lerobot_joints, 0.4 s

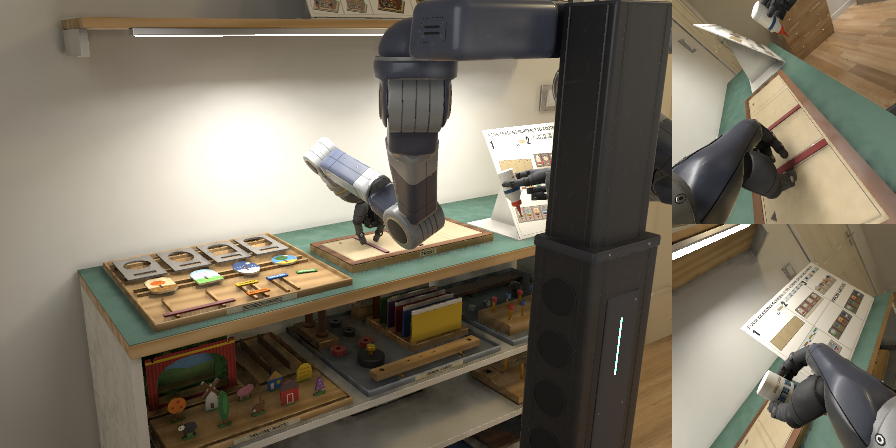R joints -1 -57 22 129 -15 6 115, 337 -303 1005, 89 41 -23, 42 -91 0, 32, tips 15 20 124, 23 67 125, 7 67 125, -10 43 56, -21 41 51. L joints -36 38 42 73 14 -103 -87, 484 10 881, 0 -2 -100, 2 100 -2, 10, tips 15 -29 124, 15 -65 125, 7 -44 74, -9 -40 66, -21 -39 60. Torso joints 628. Base. Camera -711 851 1337, 82 -51 -28, -53 -85 -1
{"right_j1.pos": -1.1, "right_j2.pos": -56.8, "right_j3.pos": 21.9, "right_j4.pos": 128.5, "right_j5.pos": -15.2, "right_j6.pos": 6.2, "right_j7.pos": 115.4, "right_grip.pos": 34, "right_thumb_x.pos": 15.4, "right_thumb_y.pos": 20.0, "right_thumb_z.pos": 124.4, "right_index_x.pos": 23.3, "right_index_y.pos": 67.1, "right_index_z.pos": 125.3, "right_middle_x.pos": 7.0, "right_middle_y.pos": 67.4, "right_middle_z.pos": 125.2, "right_ring_x.pos": -9.8, "right_ring_y.pos": 43.0, "right_ring_z.pos": 56.1, "right_little_x.pos": -21.5, "right_little_y.pos": 41.5, "right_little_z.pos": 50.9, "left_j1.pos": -36.1, "left_j2.pos": 38.3, "left_j3.pos": 41.5, "left_j4.pos": 73.3, "left_j5.pos": 14.2, "left_j6.pos": -103.5, "left_j7.pos": -86.7, "left_grip.pos": 11, "left_thumb_x.pos": 15.2, "left_thumb_y.pos": -29.2, "left_thumb_z.pos": 124.3, "left_index_x.pos": 15.0, "left_index_y.pos": -64.7, "left_index_z.pos": 125.1, "left_middle_x.pos": 6.7, "left_middle_y.pos": -43.9, "left_middle_z.pos": 73.6, "left_ring_x.pos": -9.5, "left_ring_y.pos": -40.2, "left_ring_z.pos": 65.8, "left_little_x.pos": -20.9, "left_little_y.pos": -39.0, "left_little_z.pos": 59.7, "t1.pos": 627.7, "forward.pos": 0.0, "left.pos": 0.0, "turn_left.pos": 0.0}

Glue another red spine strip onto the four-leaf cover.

{"right_j1.pos": -1.1, "right_j2.pos": -56.9, "right_j3.pos": 21.9, "right_j4.pos": 128.6, "right_j5.pos": -15.2, "right_j6.pos": 6.2, "right_j7.pos": 115.4, "right_grip.pos": 18, "right_thumb_x.pos": 15.9, "right_thumb_y.pos": 30.3, "right_thumb_z.pos": 122.8, "right_index_x.pos": 23.0, "right_index_y.pos": 60.8, "right_index_z.pos": 123.8, "right_middle_x.pos": 6.8, "right_middle_y.pos": 63.1, "right_middle_z.pos": 123.8, "right_ring_x.pos": -9.9, "right_ring_y.pos": 43.1, "right_ring_z.pos": 55.9, "right_little_x.pos": -21.1, "right_little_y.pos": 40.7, "right_little_z.pos": 51.6, "left_j1.pos": -34.5, "left_j2.pos": 37.8, "left_j3.pos": 41.6, "left_j4.pos": 74.1, "left_j5.pos": 14.6, "left_j6.pos": -105.0, "left_j7.pos": -88.0, "left_grip.pos": 11, "left_thumb_x.pos": 15.1, "left_thumb_y.pos": -29.5, "left_thumb_z.pos": 124.3, "left_index_x.pos": 14.9, "left_index_y.pos": -65.1, "left_index_z.pos": 124.7, "left_middle_x.pos": 6.6, "left_middle_y.pos": -44.1, "left_middle_z.pos": 73.2, "left_ring_x.pos": -9.5, "left_ring_y.pos": -40.2, "left_ring_z.pos": 65.8, "left_little_x.pos": -20.7, "left_little_y.pos": -39.0, "left_little_z.pos": 59.9, "t1.pos": 627.8, "forward.pos": -0.1, "left.pos": 0.0, "turn_left.pos": 0.0}
